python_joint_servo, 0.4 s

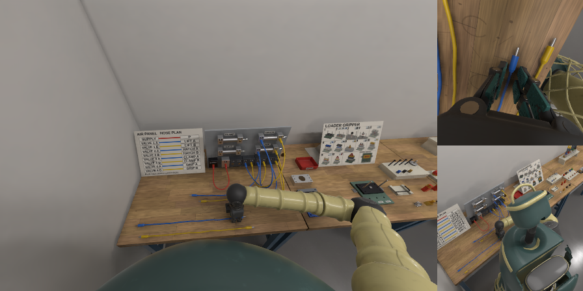R joints 53 39 93 131 -125 -97 169, 441 -50 26, 1 -6 -100, -98 -20 0, 24. Torso joints 758. Head 6 43. Camera 133 8 812, 73 7 -68, 10 -100 0
arm.servo_j([0.921, 0.673, 1.630, 2.287, -2.190, -1.691, 2.950])
arm.gripper.move(0.024)
torso.move(0.758)
head.move(0.099, 0.751)

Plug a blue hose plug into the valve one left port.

arm.servo_j([0.919, 0.674, 1.624, 2.282, -2.196, -1.684, 2.947])
head.move(0.096, 0.749)
